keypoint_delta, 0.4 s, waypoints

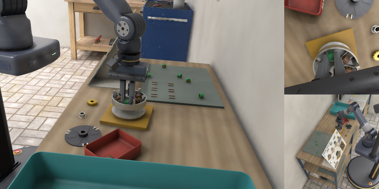R -24 363 708, 0 100 0, -98 0 20, 14. Base. Camera 445, 3 44 90, 100 -7 0

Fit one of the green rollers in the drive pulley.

R500501500514501497484501503
